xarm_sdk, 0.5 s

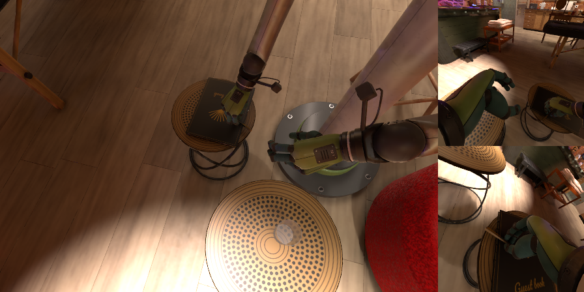R 455 -153 450, 0 1 -100, 91 42 1, 5, tips 16 36 124, 24 56 125, 7 55 125, -10 40 61, -21 40 55. L 454 80 711, 10 -64 -77, -100 -6 -8, 44, tips 15 -18 124, 24 -76 125, 6 -76 125, -10 -40 66, -22 -39 59. Camera 668 240 1247, -12 -37 -92, -90 43 -6
right.set_servo_cartesian([455.5, -153.1, 449.6, 179.6, -0.4, 115.0])
right.set_gripper_position(45)
right.move_thumb(15.6, 35.8, 124.4)
right.move_index(24.2, 56.3, 125.0)
right.move_middle(6.7, 55.4, 125.3)
right.move_ring(-9.6, 40.1, 61.0)
right.move_little(-20.7, 39.6, 55.1)
left.set_servo_cartesian([453.6, 79.8, 711.1, -174.4, -39.7, -90.0])
left.set_gripper_position(385)
left.move_thumb(15.0, -17.6, 124.3)
left.move_index(23.6, -75.9, 125.4)
left.move_middle(5.8, -76.3, 125.2)
left.move_ring(-10.1, -40.0, 66.1)
left.move_little(-21.7, -39.3, 59.5)

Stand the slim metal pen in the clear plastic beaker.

right.set_servo_cartesian([455.8, -149.9, 481.6, 179.3, -1.9, 114.3])
right.set_gripper_position(0)
right.move_thumb(16.5, 50.5, 119.5)
right.move_index(22.4, 50.1, 122.7)
right.move_middle(5.7, 46.5, 121.4)
right.move_ring(-9.6, 40.1, 57.6)
right.move_little(-20.8, 40.3, 51.9)
left.set_servo_cartesian([454.8, 79.6, 710.2, -175.0, -39.7, -90.1])
left.set_gripper_position(383)
left.move_thumb(15.2, -17.5, 124.3)
left.move_index(23.6, -75.5, 125.6)
left.move_middle(5.8, -75.7, 125.3)
left.move_ring(-10.2, -40.0, 65.4)
left.move_little(-21.4, -39.4, 59.5)
